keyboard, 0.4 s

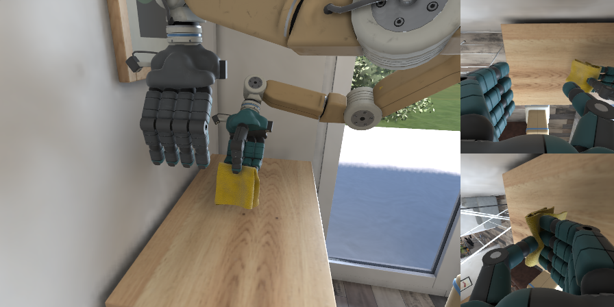R 22 326 699, -21 73 -66, 22 69 69, 0, tips 0 -12 178, 43 14 182, 14 14 182, -14 14 182, -43 14 182. L -78 178 503, 0 100 0, 20 0 98, 99, tips 0 64 181, 43 -61 184, 14 -61 184, -14 -61 184, -43 -61 184. Camera 1423, 0 38 93, 100 0 0

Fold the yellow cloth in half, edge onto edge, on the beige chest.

R> d12 f29 w42 k6 j2 ring 0 -1 1
